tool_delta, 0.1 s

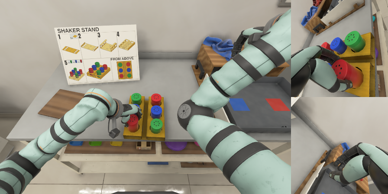R 291 235 373, 1 99 14, 5 -14 99, 12, tips 13 27 104, 17 52 106, 3 52 105. L -52 462 272, 0 100 0, -76 0 -65, 39, tips 12 -14 104, 19 -65 105, 3 -66 105. Base. Head 0 42. Camera 1368, 0 76 65, 100 0 0

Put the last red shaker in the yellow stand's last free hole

R500500500500500500501t500499500i500500499m500501500 L502501516500500500485t504469491i499521495m501511497 B500500500
